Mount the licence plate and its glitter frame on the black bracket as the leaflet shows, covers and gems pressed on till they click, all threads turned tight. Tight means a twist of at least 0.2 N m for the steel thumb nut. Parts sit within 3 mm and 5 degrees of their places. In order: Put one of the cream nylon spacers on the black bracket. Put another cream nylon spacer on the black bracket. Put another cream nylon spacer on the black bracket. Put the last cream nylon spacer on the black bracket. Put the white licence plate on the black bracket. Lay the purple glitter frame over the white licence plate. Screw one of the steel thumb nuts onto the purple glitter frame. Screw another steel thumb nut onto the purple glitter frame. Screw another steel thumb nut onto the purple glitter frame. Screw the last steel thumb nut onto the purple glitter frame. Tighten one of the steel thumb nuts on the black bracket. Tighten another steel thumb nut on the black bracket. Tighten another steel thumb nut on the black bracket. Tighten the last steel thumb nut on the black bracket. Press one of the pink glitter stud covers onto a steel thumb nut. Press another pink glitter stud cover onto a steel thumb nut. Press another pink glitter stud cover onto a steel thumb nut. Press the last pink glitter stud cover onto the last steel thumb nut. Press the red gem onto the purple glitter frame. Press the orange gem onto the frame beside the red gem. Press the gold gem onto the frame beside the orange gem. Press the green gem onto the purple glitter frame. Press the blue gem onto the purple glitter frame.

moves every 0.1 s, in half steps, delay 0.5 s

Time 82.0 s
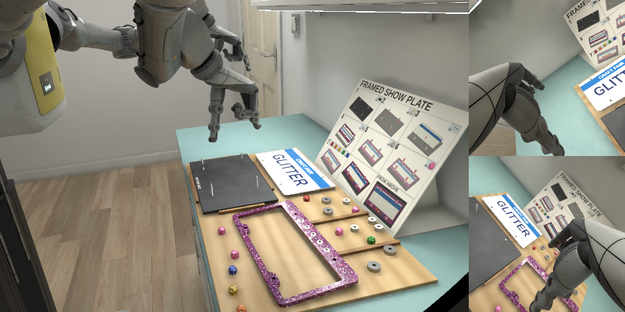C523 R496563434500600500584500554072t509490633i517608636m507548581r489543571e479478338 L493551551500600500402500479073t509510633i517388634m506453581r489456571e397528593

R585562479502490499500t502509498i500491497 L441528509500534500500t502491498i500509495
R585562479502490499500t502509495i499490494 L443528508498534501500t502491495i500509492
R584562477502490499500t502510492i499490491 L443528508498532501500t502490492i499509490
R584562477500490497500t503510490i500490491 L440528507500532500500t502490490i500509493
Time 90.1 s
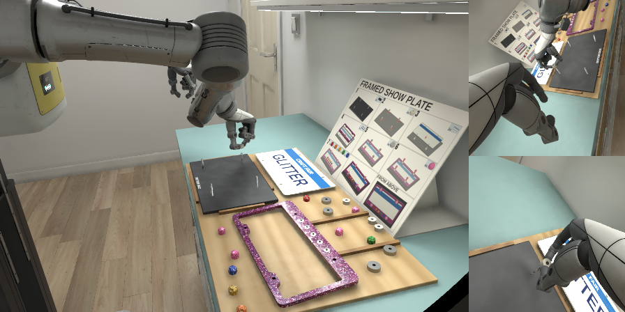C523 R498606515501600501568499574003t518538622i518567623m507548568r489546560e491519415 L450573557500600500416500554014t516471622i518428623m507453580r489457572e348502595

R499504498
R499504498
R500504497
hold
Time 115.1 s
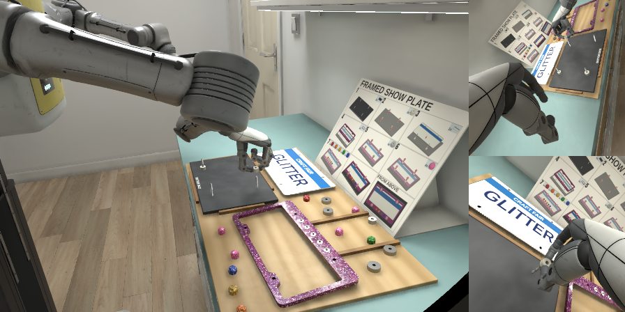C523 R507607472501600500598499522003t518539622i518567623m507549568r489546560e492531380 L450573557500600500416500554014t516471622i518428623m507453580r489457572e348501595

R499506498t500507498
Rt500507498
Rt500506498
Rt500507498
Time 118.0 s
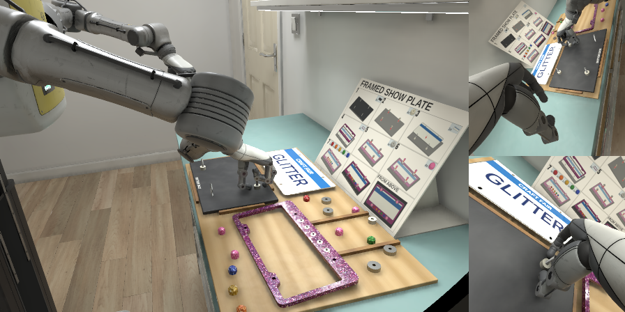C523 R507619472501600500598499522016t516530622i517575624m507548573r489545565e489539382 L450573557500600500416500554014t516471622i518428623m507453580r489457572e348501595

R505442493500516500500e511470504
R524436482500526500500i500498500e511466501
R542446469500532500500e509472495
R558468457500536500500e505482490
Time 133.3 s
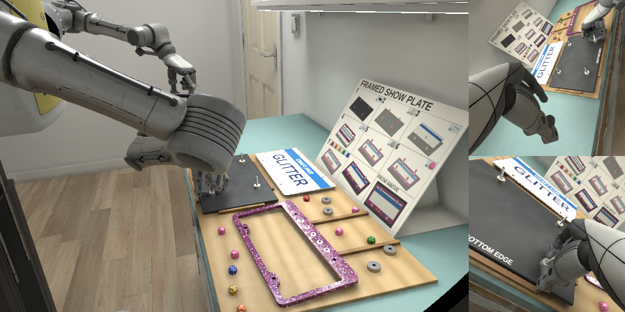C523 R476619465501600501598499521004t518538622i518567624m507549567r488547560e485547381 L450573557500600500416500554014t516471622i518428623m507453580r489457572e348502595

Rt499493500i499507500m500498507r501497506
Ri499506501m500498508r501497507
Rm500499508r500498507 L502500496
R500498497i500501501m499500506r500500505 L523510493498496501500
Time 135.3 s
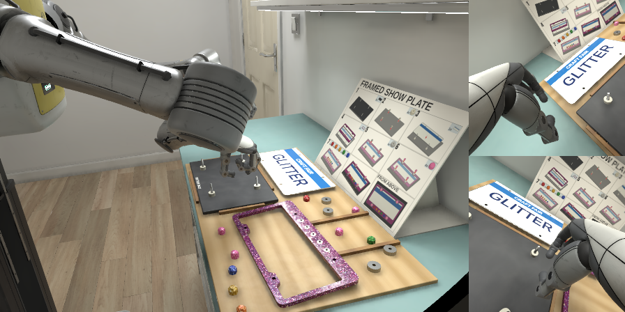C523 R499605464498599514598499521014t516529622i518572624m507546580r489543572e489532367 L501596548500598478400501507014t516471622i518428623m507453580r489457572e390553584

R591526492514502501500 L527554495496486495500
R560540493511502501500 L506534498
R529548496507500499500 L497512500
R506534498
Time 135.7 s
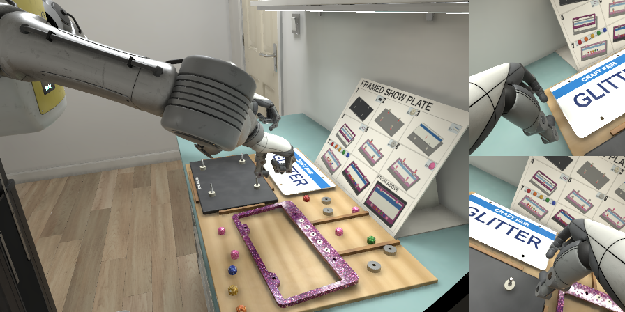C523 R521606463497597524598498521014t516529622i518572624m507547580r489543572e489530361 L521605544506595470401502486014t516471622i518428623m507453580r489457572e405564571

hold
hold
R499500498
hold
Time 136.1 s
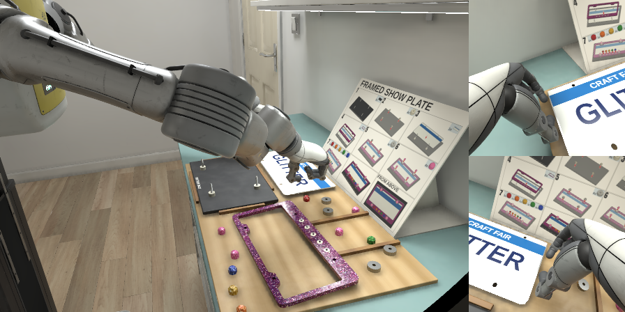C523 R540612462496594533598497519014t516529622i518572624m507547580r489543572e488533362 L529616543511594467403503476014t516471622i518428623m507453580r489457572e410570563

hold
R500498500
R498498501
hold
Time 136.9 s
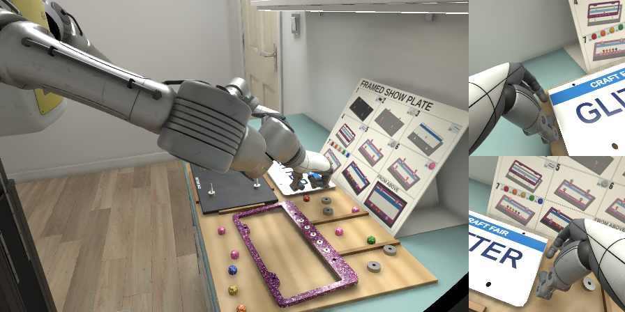C523 R541616462497594534598496519014t516529622i518572624m507547580r489543572e486538363 L529616543512594467403504475014t516471622i518428623m507453580r489457572e410571562

R496522498 L497524500
R497520500 L499520498
R497516500e498510510 L499514498
R497508500e501506510 L497510497
R497502503e501504510 L499504493
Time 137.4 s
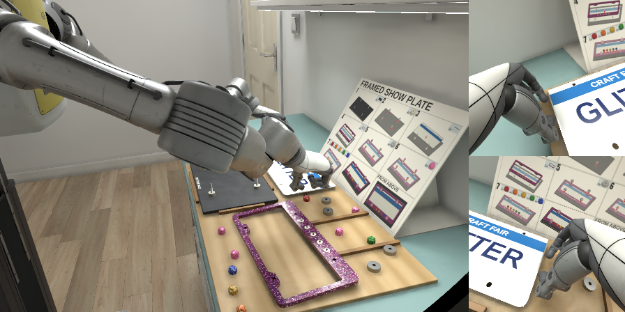C523 R541617463497594534598496519014t516529622i518572624m507547580r489543572e486538363 L529617543512594467403504475014t516471622i518428623m507453580r489457572e410571562

R497500505e502504511 L499500490
R497498505e501504510 L499498493
Re501502507
hold
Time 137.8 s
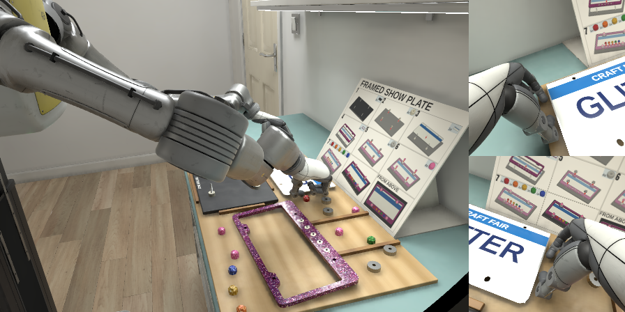C523 R541622463497594534598497519014t516529622i518572624m507547580r489543572e485542364 L529621543512594467403504475014t516471622i518428623m507453580r489457572e410572561

hold
hold
R497498503 L499498496
R497498505 L499498493
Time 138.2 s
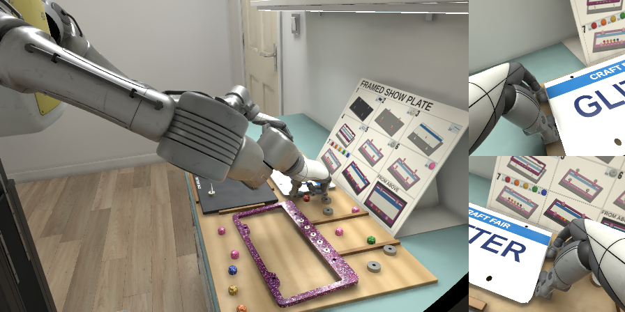C523 R541622463497594534598496519014t516529622i518572624m507547580r489543572e485542365 L529622542512594467403504475014t516471622i518428623m507453580r489457572e410573560

R497496505 L499494493i499500501
R497490505503500500500 L499490493499500498500
R497476505515500502500 L499478493486500496500
R495460504528500505500 L498462494473500494500i500501500
R490442501532500506500 L493440492469500492500
R480432502529500506500 L485430489471500494500i500502499
R456448499520500504500 L462446480480500496500t500500501
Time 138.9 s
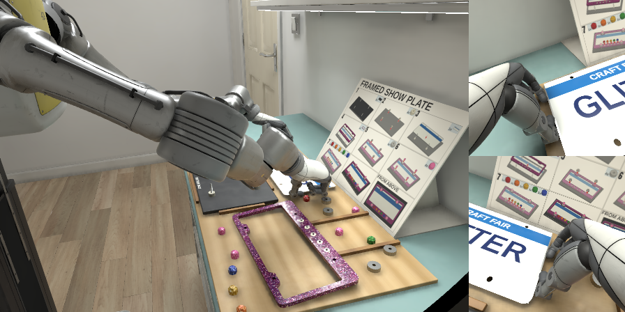C523 R541622464497594534598496519015t516529622i518572624m507547580r489543572e485542365 L529622542512594468403504475015t516471622i518427624m507453580r489457572e410573560

R432470493t500502500 L437470473
R419488489 L423490469i500502499
R413498489 L418496471
R412502487t501503500 L418502471
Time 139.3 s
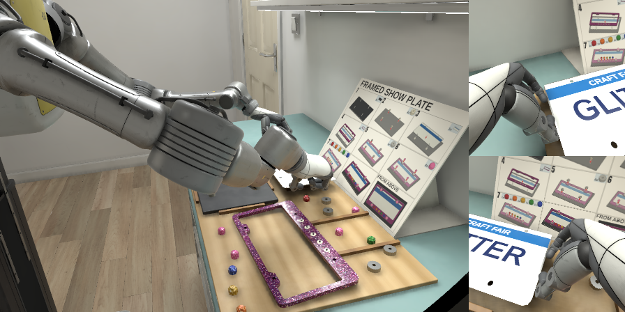C523 R541614464494587548598497518015t516528622i518572624m507547580r489543572e483543358 L529615542515587454403503474015t516471622i517427625m507453580r489457572e408571564

R413504486 L418504471i500503499
R413506486 L418504471
R415504484 L420504472i500502499
R416502486 L421504474
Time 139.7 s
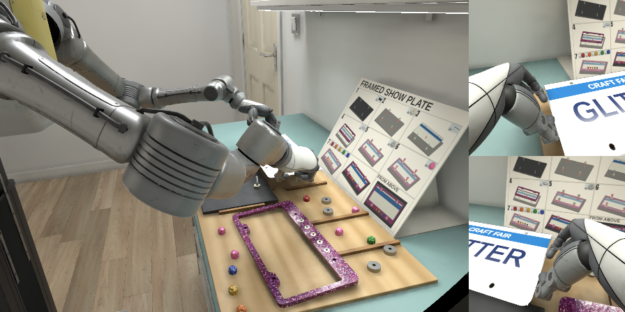C523 R529607461493583555598496518015t516528622i518572623m507547580r489543572e477545348 L518607539517583447403503474015t516471622i517427624m507453580r489457572e396572568

R422504486 L424504474
R435504490 L438502477
R452502494 L456502483
R473502500i500499500 L478500487i500500499
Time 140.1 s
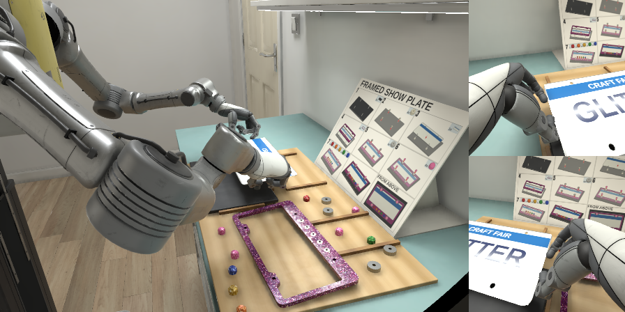C523 R511608456493583555598496518014t516529622i517573624m507547580r489543572e469551339 L500608534517583447403503474014t516471622i518428624m507453580r489457572e379575568

hold
Ri500498500 L499498493
Lt500501501i500501500
R494496505i500498499
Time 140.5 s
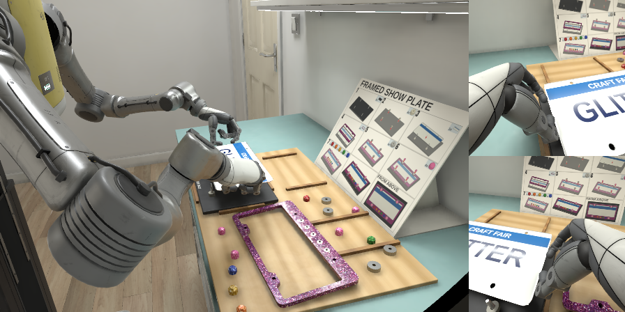C523 R496609452493583555598496518014t516530622i517573624m507547580r489543572e461556334 L484609530517583447403503474014t516471622i518428623m507453580r489457572e364577567

L498498491i500500501
R495498504500500503500 L498500491498500501500
R495500504498500504500t500501500 L498502491
R495502504 L498504491498498501500
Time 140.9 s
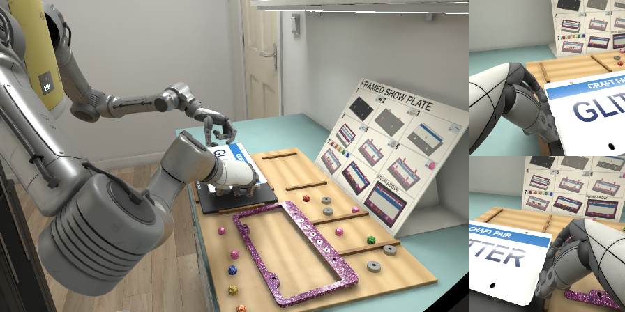C523 R493609452493583555598497518014t516530622i517573624m507547580r489543572e459557333 L482609530516583447403503474014t516470622i518428623m507453580r489457572e362576567

R495504504 L498504491t500502501
R495504504e505500506 L498504491
R497504505i500498500 L499504493500500500500
R497504505 L499504493
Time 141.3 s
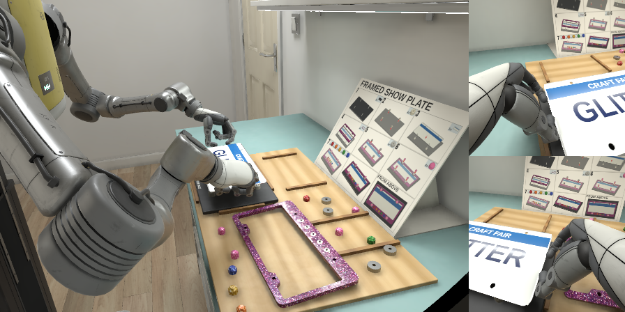C523 R493609452492583555598497518014t516529622i518573624m507547580r489543572e460556333 L481609530516583447403502475014t516470622i518428624m507453580r489457572e362576568

R497504505 L499504493
R495504504 L499506493
R494504505 L499506493
R494504505 L499506493
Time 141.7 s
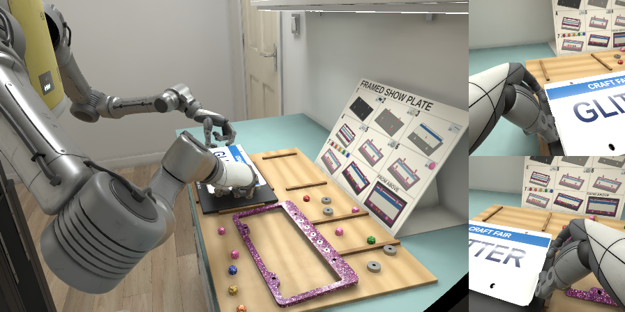C523 R493611452491583554598499518014t516529622i518573623m507547580r489543572e460556333 L481611530516583446403501474014t516471622i518428624m507453580r489457572e362577567

R495504504 L498506491
Li500500499
R495500507
hold
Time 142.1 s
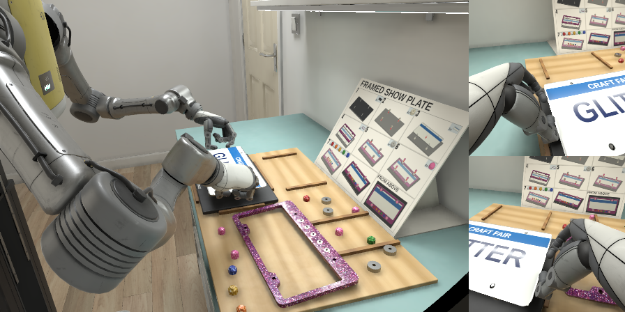C523 R493612452491583554598499518014t516529622i518572624m507547580r489543572e460556333 L481612530515583446403501474014t516471622i518428624m507453580r489457572e362577567

hold
R494504505 L499504493
R494512505 L499510493
R494516505 L499516493i500501500
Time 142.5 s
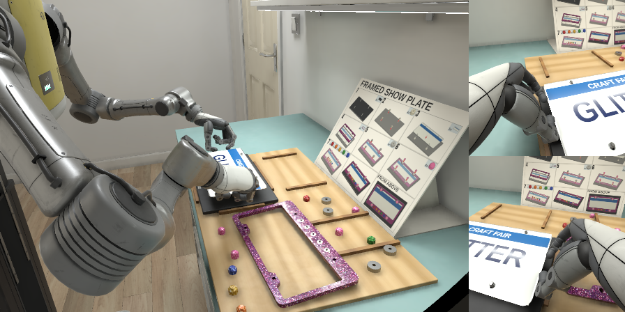C523 R493613452491583555598499518014t516529622i518572624m507547580r489543572e459557333 L481614529515583446403501474014t516471622i518428624m507453580r489457572e362577566

R495516504 L499516493
R495512504 L499512493
R497508503t500499500i500500499 L499508496t499504501i499499500
R497502500t500498500i500501499 L499504498t499505501i499498500
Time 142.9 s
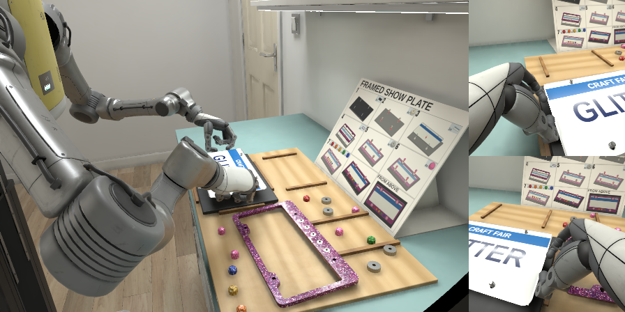C523 R493614452491583554598499518014t516530622i518572624m507547580r489543572e459558333 L481614530515583446403501475014t516471622i518427623m507453580r489457572e362577566

R499500496t500497500 L497500503
R499498493 L495498504t499504500
R499492490500500500500t500497500i500501500 L495492507t500501500
R499480490t500499501i500501501 L497480508t500498499
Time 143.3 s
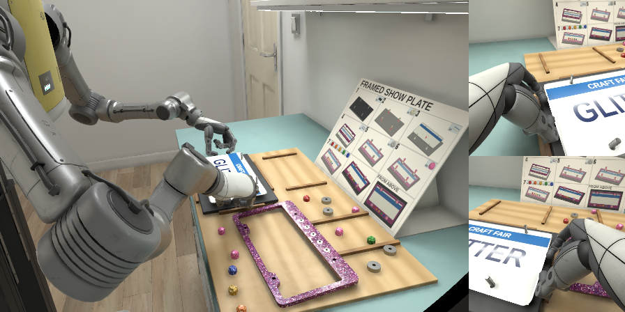C523 R493617452491583555598499518014t516530622i518572624m507547580r489543572e458560334 L481618530515583446403501474014t516471622i518428624m507453580r489457572e361578565

R501466492e515474490 L498466507i500500499
R501456492t500501500e519466489 L498454504i500500499
R500452494e518466490 L497450503i500500501
R497466497 L497466503i500500501
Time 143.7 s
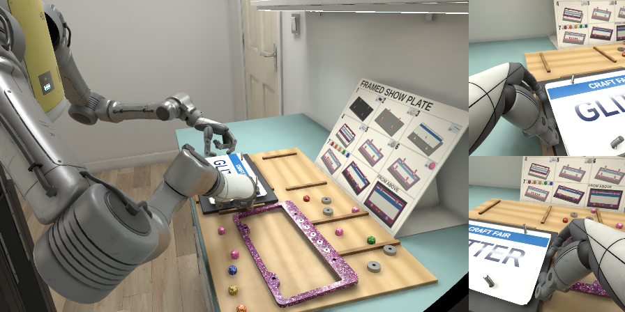C523 R493618451491583555598499518017t516527622i518573623m507547580r489543572e457560333 L481618530515583446403501474020t515476623i517426624m507453580r489457572e361578565

hold
hold
hold
hold
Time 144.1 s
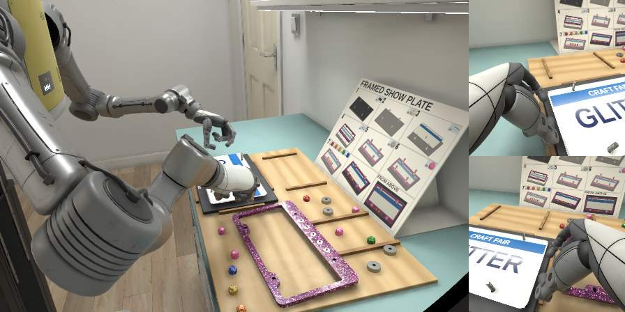C523 R493610449491583555598499518018t516527623i518574624m507547580r489543572e459555331 L481610532516583446403501474018t516474622i517426623m507453580r489457572e361576568

hold
Rt499497503i500505504m500500504
Rt497488510i501517511m499503522
Rt495474512i502529511m498525544
Rt494470507i505527506m500558547
Rt496476500i506518500m501559529
Rt498488498i506508499m502536508
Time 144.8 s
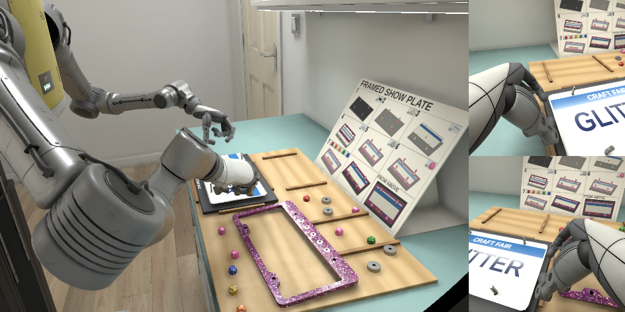C523 R493607449491583555598499518018t516527622i518574624m507547580r489543572e460552330 L481608532516583446403501474018t516474622i517425624m507453580r489457572e361574570

Rm501515500
hold
R503496497t501503500i500498500m500497500 L497494500500502500500
R515486487496498498500t501507501i500494501m500491500 L493476504504508502500
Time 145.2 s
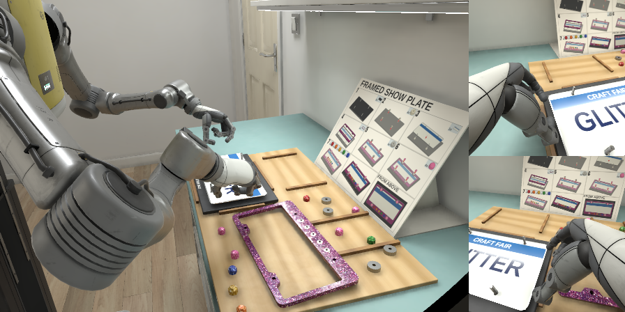C523 R493607449491583555598499518070t511502635i520604636m505572627r489543572e460552330 L481608532516583446403501474018t516474622i517425624m507453580r489457572e361574570

R532480472489498496500t501509500i500492500m500488500 L485456510511516504500
R554488455479498494500t502510500i500491500m500489500 L476450518518524503500
R570502444472496492500t502510500i500490500m500490500e537434497 L469454525521528503500
R575508437468496491500t502510500i500490500m500490500e537434500 L466458528521530503500
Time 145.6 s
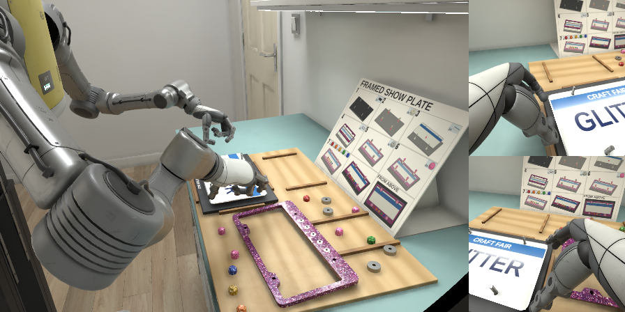C523 R493607449491583555598499518104t509490633i526612635m507611635r489543572e460552330 L481608532516583446403501474018t516474622i517425624m507453580r489457572e361574570

R575508437468496491500t502511500i500490500m500489500e532440504 L464458529521530503500
R576508438467496489500t502511500i500490500m500489500 L463456527521530500500
R578508437467496489500t502510500i500489500m500495500 L463458527521532500500
R575510437470498489500t500503500i500495500m500496500 L461458526520532498500
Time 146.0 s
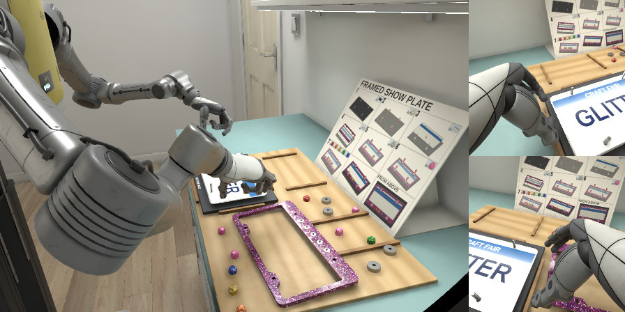C523 R500605443492588548598498520084t510501634i525602636m507599635r489543572e464545329 L477601535509587452401501485018t516473622i517425624m507453580r489457572e362565578

R572512440471498488500t500502500i500495500 L463458527520530496500
R554522453476498491500t500499500i500499500m500499500e516488515 L461460526522530494500
R535530470485498495500t500505500i500496500m500498500r500501499 L460460527522530494500
R517520485t500501500i500499500m500499500r500501500 L460460527519530494500
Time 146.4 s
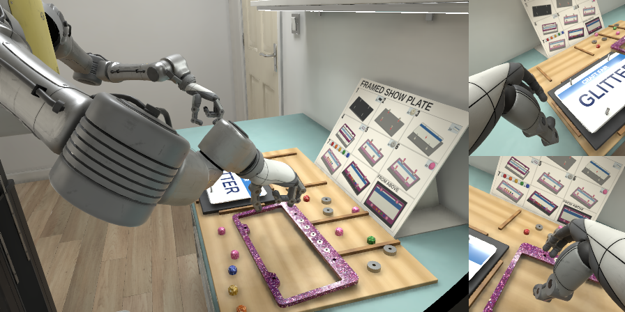C523 R518608429497597525597496524058t513514634i525590636m507585635r489543572e471532329 L470592542499594466400501507018t516473622i517425624m507453580r489457572e361546589

R505506493497500497500i500499500 L460460527519530494500
Rt500500501 L458460528516526494500
Rt500501500 L463462527512520495500e479404494
R497498500r500499500 L476476515506510498500
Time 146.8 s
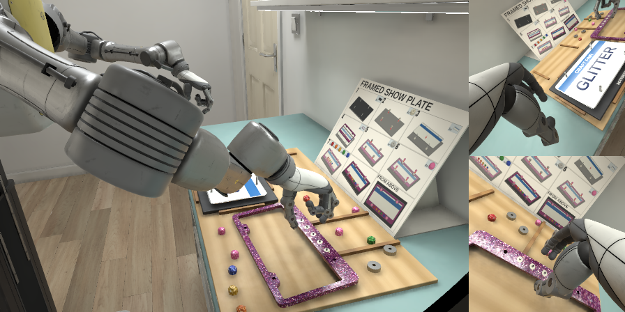C523 R533612416504600505596495527048t513518634i525582636m507582635r489543572e474527331 L462584548496598482404501530018t516473622i517425624m507453580r489457572e357527595

L490490504503504500500
L497498500
hold
hold
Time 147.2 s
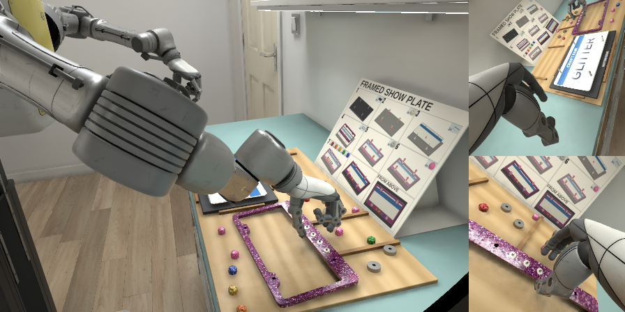C523 R536615414506600502596494527045t513520634i525581636m507581635r489544571e475528332 L453576555499600497413500549018t516473622i517425624m507453580r489457572e351504596

hold
hold
R497498497 L496496498
hold
